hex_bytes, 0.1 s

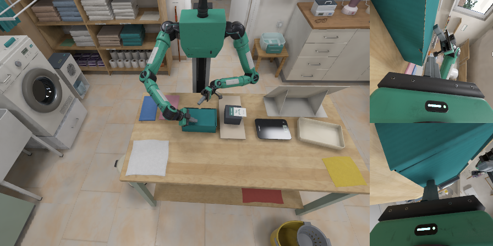R 21 1013 742, 76 63 15, 7 -30 95, 0. L 56 1001 890, -63 11 -77, -1 -99 -14, 0. Base. Camera 1988, -4 81 58, 100 5 0

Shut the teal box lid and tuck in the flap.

80A7FE807800800800FFF800800800800800800FF1800800800
